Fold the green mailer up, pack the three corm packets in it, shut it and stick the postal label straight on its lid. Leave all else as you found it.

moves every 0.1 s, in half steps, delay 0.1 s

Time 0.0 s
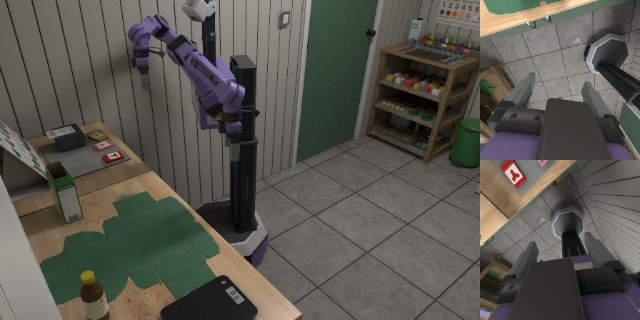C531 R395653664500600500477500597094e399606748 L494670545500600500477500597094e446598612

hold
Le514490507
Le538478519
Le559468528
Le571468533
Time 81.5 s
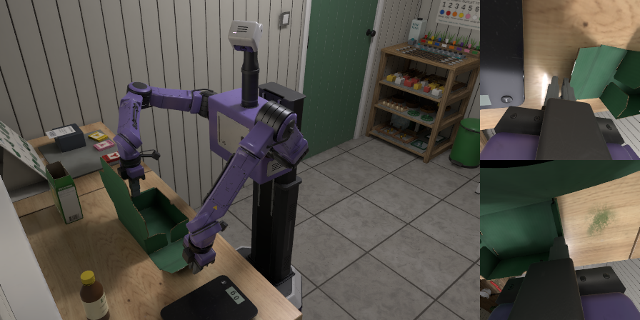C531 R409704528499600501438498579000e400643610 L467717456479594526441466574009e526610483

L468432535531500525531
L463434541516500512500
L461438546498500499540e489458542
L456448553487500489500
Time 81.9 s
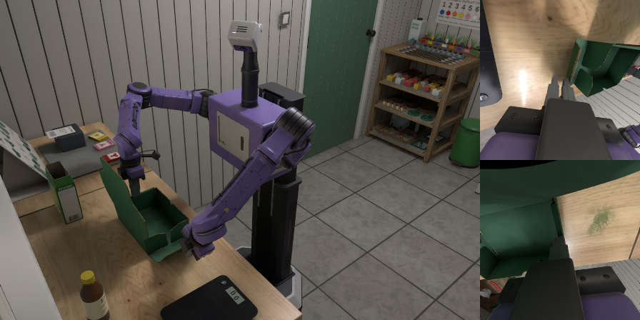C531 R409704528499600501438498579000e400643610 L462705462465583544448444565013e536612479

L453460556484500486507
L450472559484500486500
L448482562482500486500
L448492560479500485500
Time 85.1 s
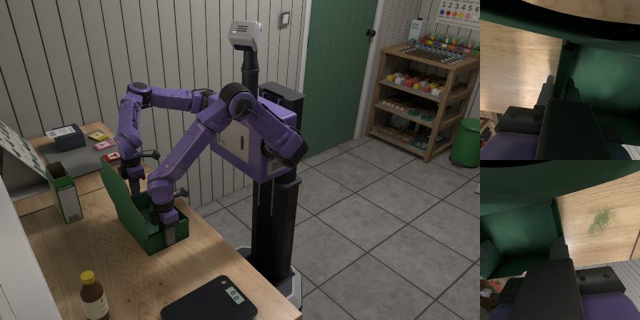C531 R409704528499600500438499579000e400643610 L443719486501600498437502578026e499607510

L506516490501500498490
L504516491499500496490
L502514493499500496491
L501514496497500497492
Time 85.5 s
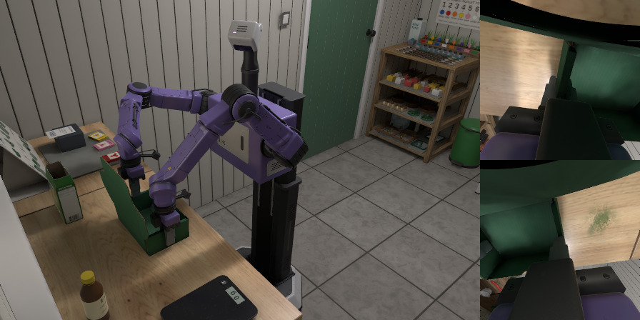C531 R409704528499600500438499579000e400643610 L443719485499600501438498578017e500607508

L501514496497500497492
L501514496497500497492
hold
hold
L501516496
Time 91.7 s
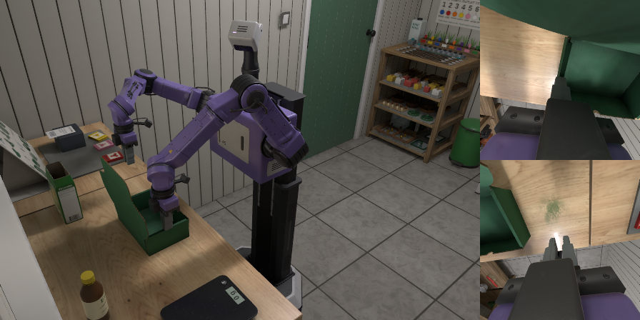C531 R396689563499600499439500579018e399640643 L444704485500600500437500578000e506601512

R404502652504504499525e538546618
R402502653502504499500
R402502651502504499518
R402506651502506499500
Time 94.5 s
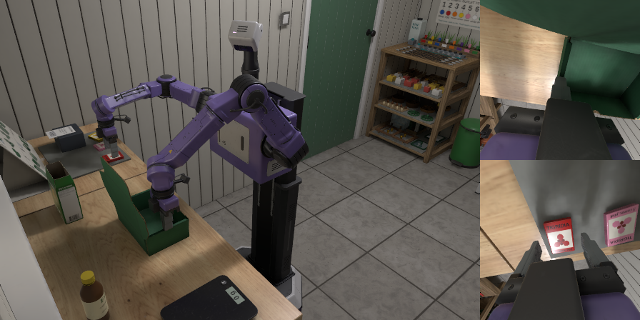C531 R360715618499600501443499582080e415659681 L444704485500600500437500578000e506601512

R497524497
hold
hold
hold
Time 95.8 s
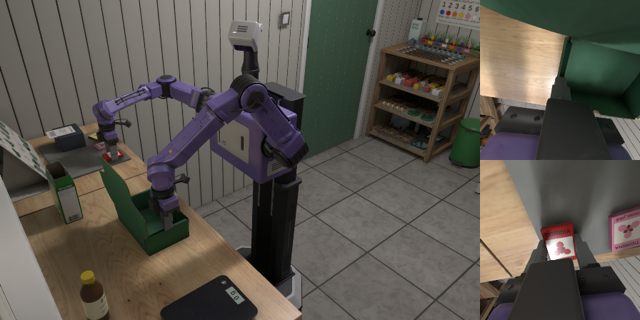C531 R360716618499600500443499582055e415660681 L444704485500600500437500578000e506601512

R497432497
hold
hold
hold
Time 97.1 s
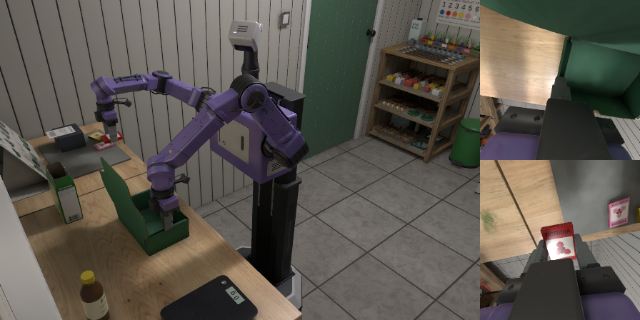C531 R370688602499600501443499582055e409651673 L444704485500600499437500578000e506601512

R587506346e457460408
R587506346499496498500e459460395
R587506346e466458381
R585508345498496501500e474462370
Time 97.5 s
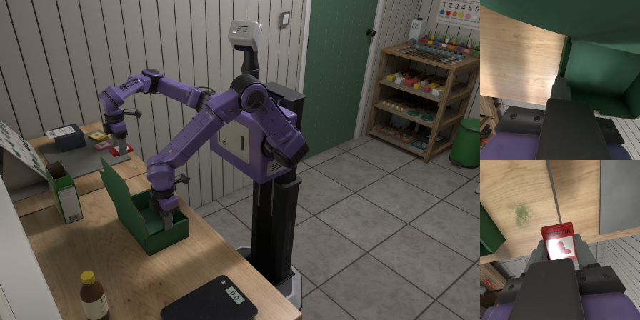C531 R386689576499600502442498581055e402644657 L444704485500600500437500578000e506601512

R582506343498496501500e484464363
R582506341e494472355
R580506342498496499500e507478349
R578508342e520486350
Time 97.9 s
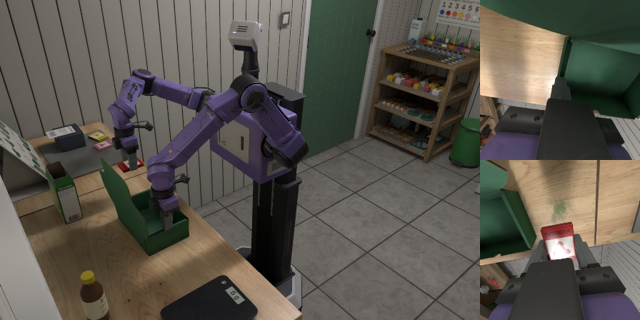C531 R402689550499600502440498580055e399637632 L444704485500600500437500578000e506601512

R576510343e534494348
R571518346498498499500e543508352
R557556367e541528373
R540598394e531552400
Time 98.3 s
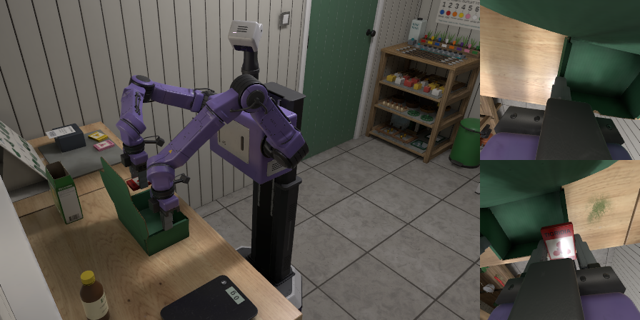C531 R416690523500600502439498579055e404636605 L444704485500600500437500578000e506601512

R520626435e513566441
R502626468e499568471
R493608489
R491588496
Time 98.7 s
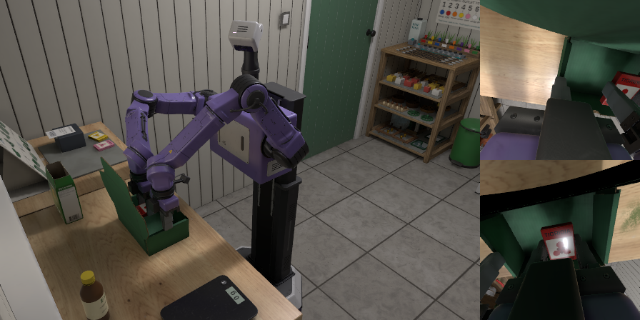C531 R422708510500600502438499579055e408645591 L444704485500600500437500578000e506601512

R493566498
R495546497
R495528497
R495514497500500500514
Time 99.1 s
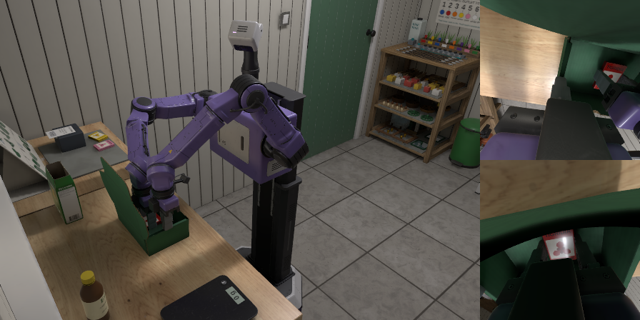C531 R422721509500600501438499579055e408651590 L444704485500600500437500578000e506601512

hold
hold
hold
hold
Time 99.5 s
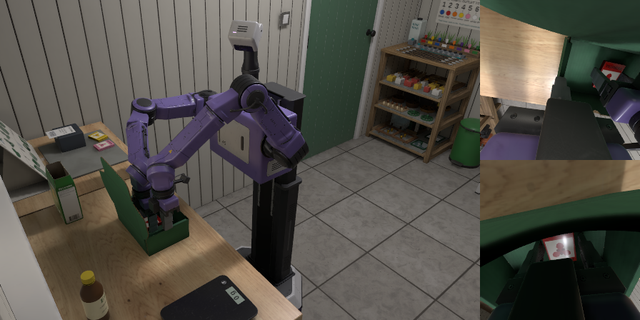C531 R421722510500600501438499579069e408652590 L444704485500600500437500578000e506601512

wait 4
R498504499
hold
hold
hold
R498458499e498482509
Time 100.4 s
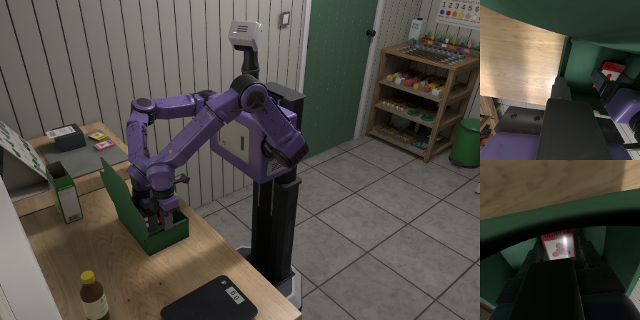C531 R422722510500600501438499579069e407652590 L444704485500600500437500578000e506601512

R501412502e501458510
R499362513e500430525
R496350530e500420537
R473368569e483428575
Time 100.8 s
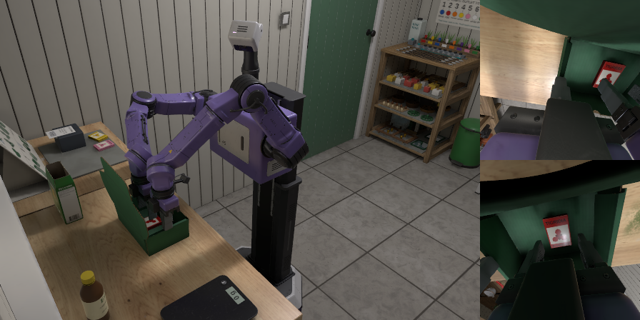C531 R422706511500600500438500579069e407646592 L444704485500600500437500578000e506601512

R449408611e467450615
R425454644502498499500e457478648
R414482658502498499504e461502662
R411498661504496499500e473516663
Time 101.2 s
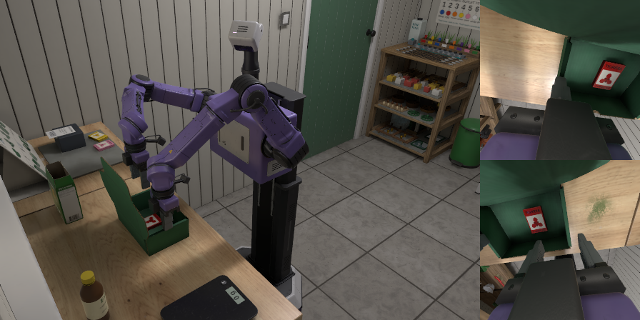C531 R413690531499600499438500578071e402636610 L444704485500600500437500578000e506601512

R409502661e488526663
R406504660504496499500e503534659
R404504658e518538651
R403504656504496499500e529542637
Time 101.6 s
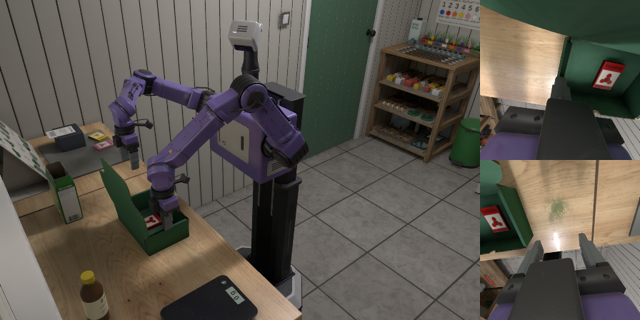C531 R397689560499600499436500577073e399640640 L444704485500600500437500578000e506601512

R401502655e538542625
R401502655504496499500e542546609
R399502656504498499505
R398504654502496499500
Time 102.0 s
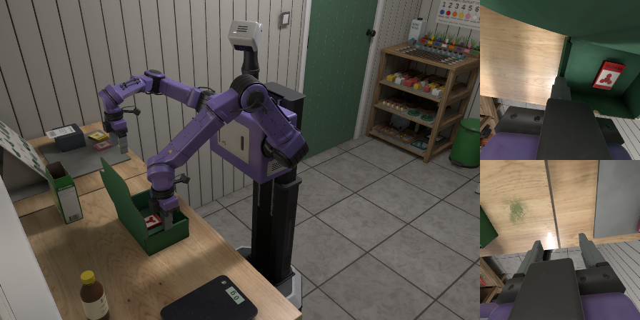C531 R380689588499600499435500576074e404648664 L444704485500600500437500578000e506601512

R400504653
R398502654
R398502654504498501500
R399506656504496501500
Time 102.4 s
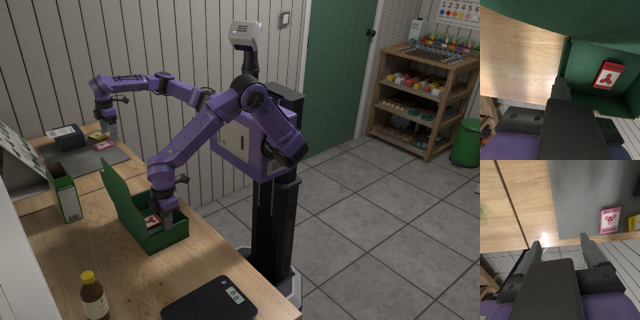C531 R362689615500600499434501575078e412654677 L444704485500600500437500578000e506601512

R402514651504496501503
R418542626
R438570591
R464586551502500499496
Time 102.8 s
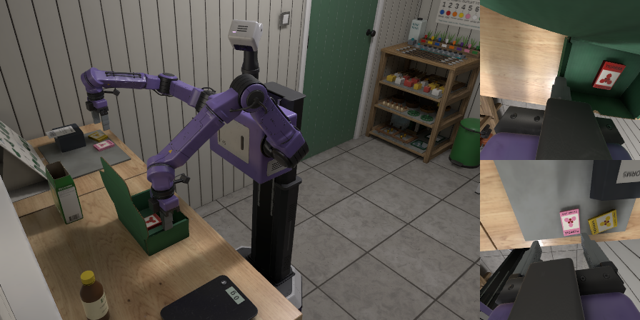C531 R346692640500600500432500574081e416657681 L444704485500600499437500578000e506601512

R481580524
R493554506
hold
R497508497
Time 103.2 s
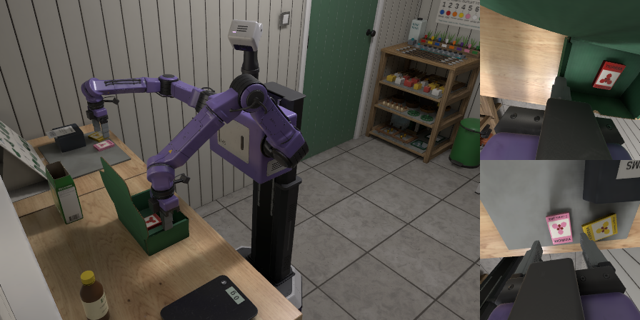C531 R343705645500600500432500573077e417659682 L444704485500600499437501578000e506601512

hold
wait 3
R495522495
R495546495
R495566495
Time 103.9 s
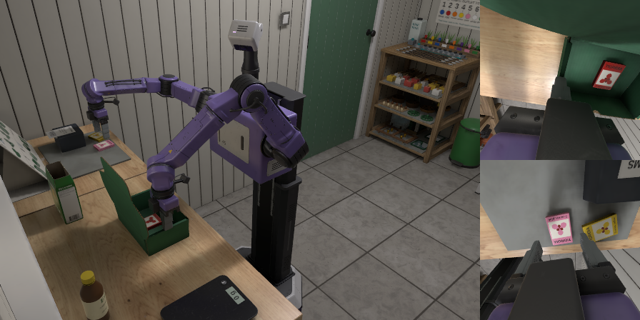C531 R343705645500600500432500574077e417659682 L444704485500600500437500578000e506601512

R495570497
R497558497
R497542497
R497522497
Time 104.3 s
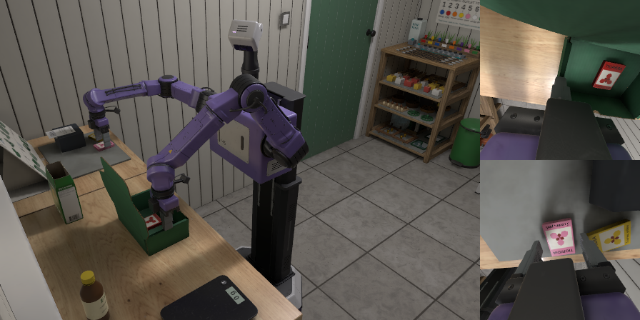C531 R343717645500600500432500574077e417660682 L444704485500600500437500578000e506601512

R497510497
R497504497
hold
R497502497502500499471
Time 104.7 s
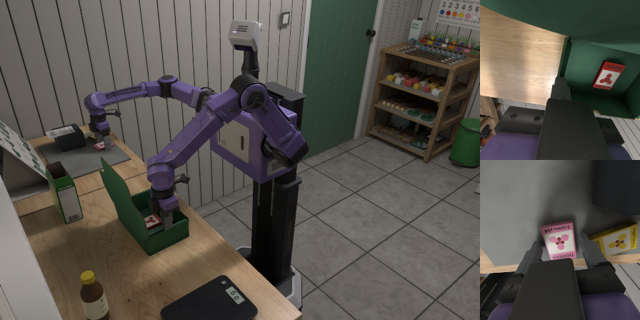C531 R343720645500600500432500573077e417660682 L444704485500600500437500578000e506601512

hold
hold
hold
R497494497
R497482497500500500492
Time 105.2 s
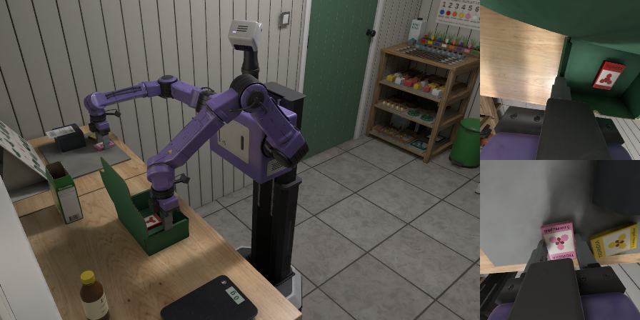C531 R343720645500600501432499573055e417660682 L444704485500600500437500578000e506601512

R497454495
R497424495
R497420495
R497448497
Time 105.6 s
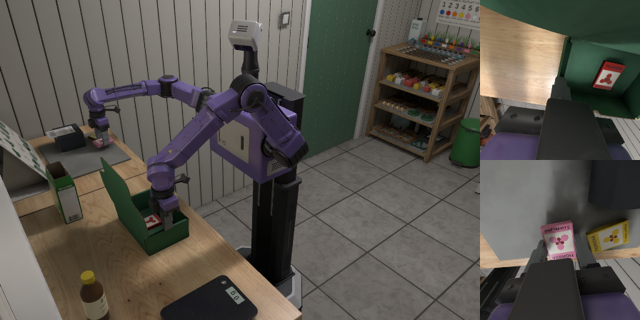C531 R343712645499600500432499574055e417660682 L444704485500600499437501578000e506601512

hold
R495500497
hold
hold
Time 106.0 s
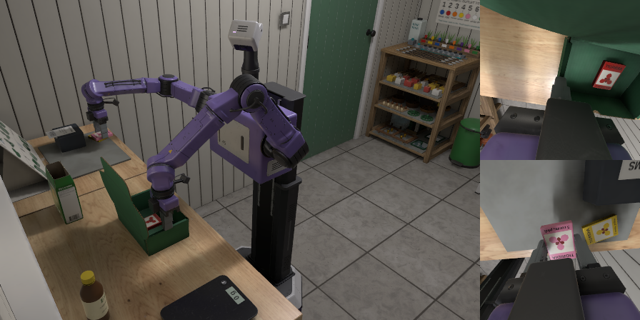C531 R343706645500600501432499574055e417659682 L444704485500600500437500578000e506601512

R497474495
R501442489
R517410464
R536402432
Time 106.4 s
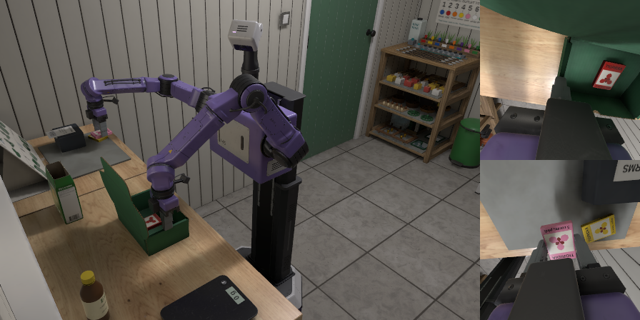C531 R343702645500600500432499574055e416658682 L444704485500600499437501578000e506601512

R558428393502502499500
R572464369
R583494354
R586504349499502498500e473486470
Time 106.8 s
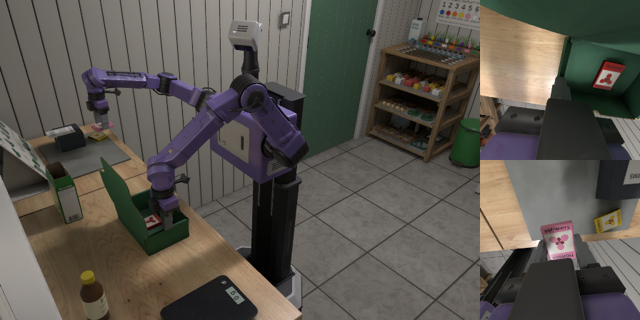C531 R352688630498600501433498574055e415655680 L444704485500600499437500578000e506601512

R586506349e469482461
R588506348497504497500e464478450
R586504351e461470440
R588506350499504498500e457466427
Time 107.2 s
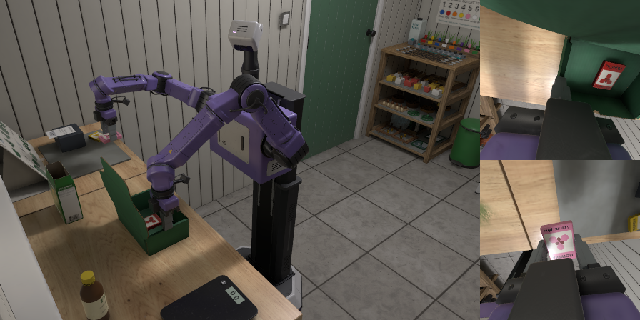C531 R368688604499600501434498575055e410652673 L444704485500600500437500578000e506601512

R588508350
R590508348499502498500
R588508348498502499500e465462391
R588508348e472464379
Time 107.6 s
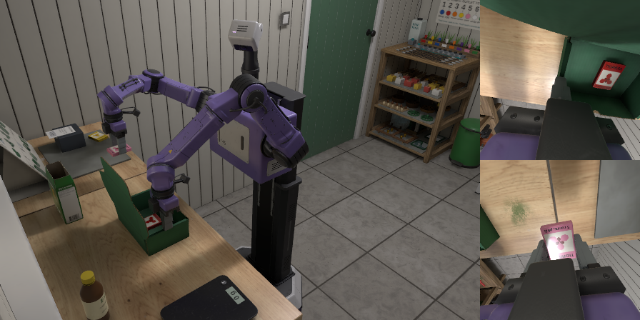C531 R384689579499600502435498576055e402645658 L444704485500600500437500578000e506601512

R586506349498504499500e479468369
R583506347e489470360
R581504346e502472354
R579504346498502501500e514480351
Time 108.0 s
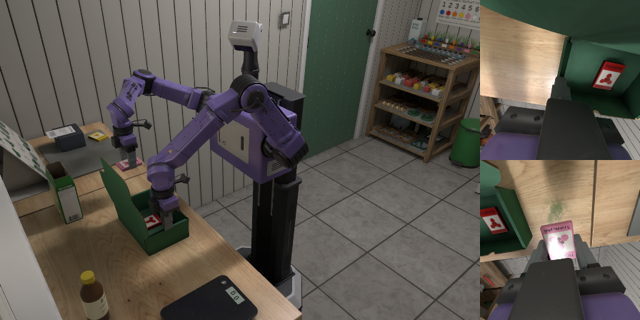C531 R400689553499600501437499578055e398639635 L444704485500600500437500578000e506601512

R578504344e529482347
R574512345498502501500e540496348
R565542356e543518360
R552578376e539542382
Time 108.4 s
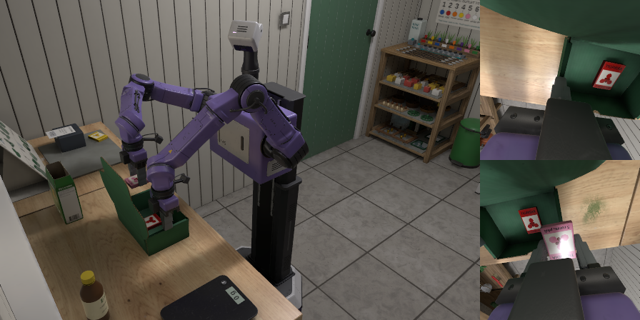C531 R414690526499600502438498578055e403635608 L444704485500600500437500578000e506601512

R530608417498500499500e521556424
R509616456e504560462
R496604485e493554488
R494586493e493544496
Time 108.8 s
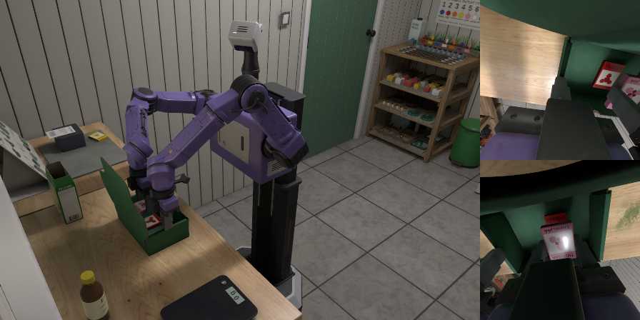C531 R422705510499600502438498578055e408643592 L444704485500600500437500578000e506601512

R495564495e495532497
R497548495e498524499
R497528497
R497514497500500500515
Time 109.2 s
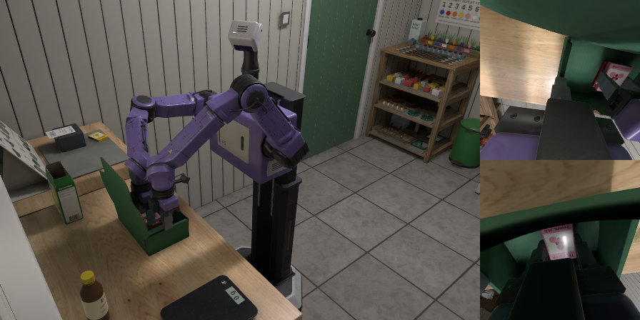C531 R421718510499600501438499578055e407650591 L444704485500600500437500578000e506602512

R497510497500500500514
R497508497
hold
hold
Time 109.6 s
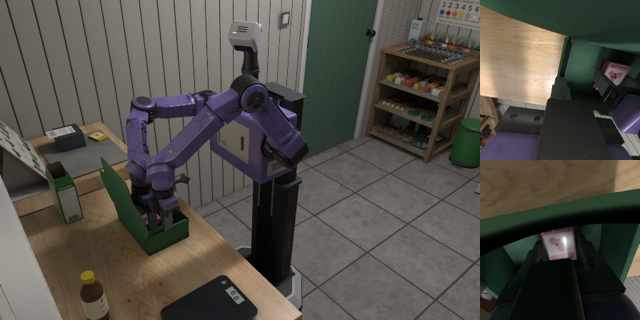C531 R421719510499600500438499578069e407651591 L444704485500600500437500578000e506602512

hold
R499460498
R501416504e501456512
R498370517e500432525
R489360536e495428545
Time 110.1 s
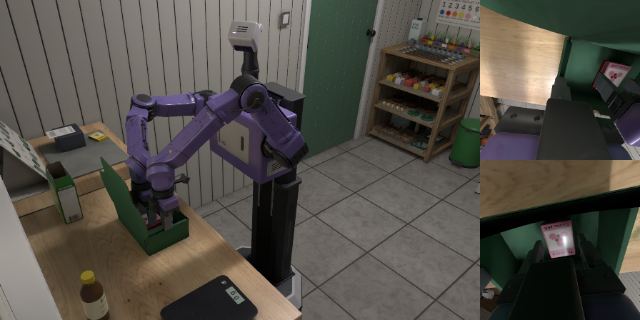C531 R421712510499600500438499578069e407647592 L444704485500600500437500578000e506601512

R466384575e481434582
R444424614e465458617
R426466642502504499500e458484646
R417490653503510497500e465500656
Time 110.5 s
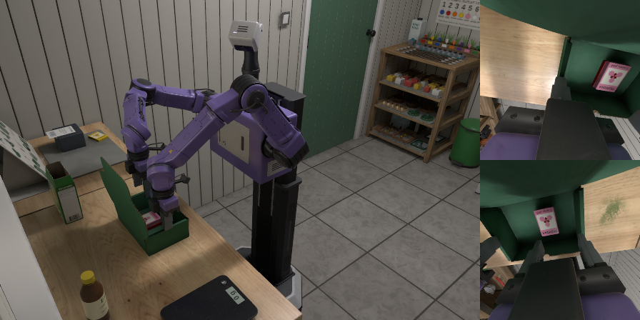C531 R417691522499600500438500578069e404636605 L444704485500600500437500578000e506601512

R415500655503524497500e478510657
R413502654504534499505e492516655
R412500652502542499500e507520649
R409502649504546499500e517528642
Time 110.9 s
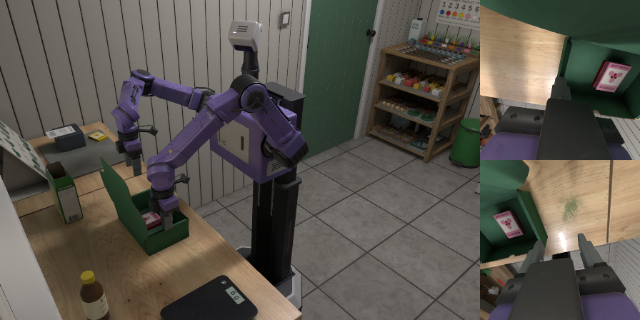C531 R403689549499600499447500585070e399637633 L444704485500600500437500578000e506601512

R409502647504546499500
R407502647504546499500
R405502648502546499500
R405504648502546499500
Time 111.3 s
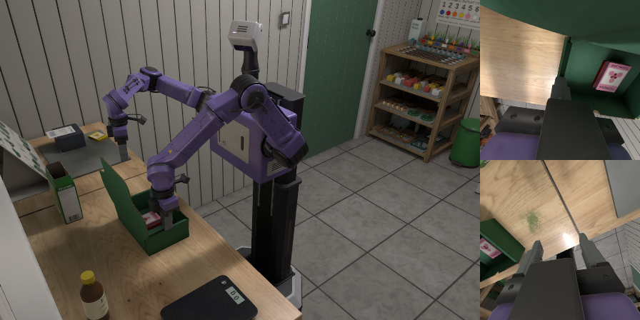C531 R387689576499600500472500596074e403642657 L444704485500600500437500578000e506601512

R403506648502546499505
R405506648504546499503
R403504648504546499500
R403502648504546499500
